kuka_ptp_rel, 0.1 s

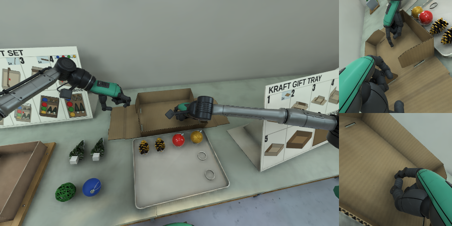R joints 73 59 -88 113 -148 59 -108, 522 -187 7, 5 1 -100, 100 0 5, 0, tips 32 78 94, 29 110 121, 5 41 64, -10 38 59, -22 38 54. L joints 79 27 -71 58 111 -72 -71, 591 74 76, -1 -12 -99, 3 99 -12, 28, tips 16 -17 107, 16 -76 108, 6 -43 74, -10 -40 66, -22 -39 59. Torso joints 232. Base. Head -14 38. Camera 141 -21 484, 67 -19 -71, -24 -97 3

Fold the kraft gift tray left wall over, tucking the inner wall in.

R: SET_index({index_x 0.2, index_y 0.1, index_z 1.0})
L: PTP_REL {A1 -0.61, A2 0.40, A3 0.21, A4 -0.41, A5 0.04, A6 -0.11, A7 -1.05}
L: GRIP(27.9)
